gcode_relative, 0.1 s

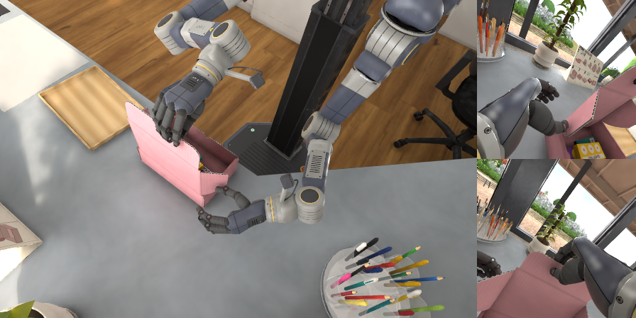R 593 -2 1038, 53 9 -84, 84 7 53, 0, tips 14 39 124, 22 52 124, 4 52 125, -14 53 122, -28 58 110. L 597 110 888, 9 -93 -35, -100 -10 0, 55, tips 16 -12 124, 21 -82 125, 4 -83 126, -12 -82 121, -28 -84 109. Base. Camera 807 282 1554, -45 -26 -86, -65 75 11

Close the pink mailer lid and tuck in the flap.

T2 G91 G1 X-0.7 Y-1.5 Z0.3 A0.0 B0.0 C0.3 S60.6
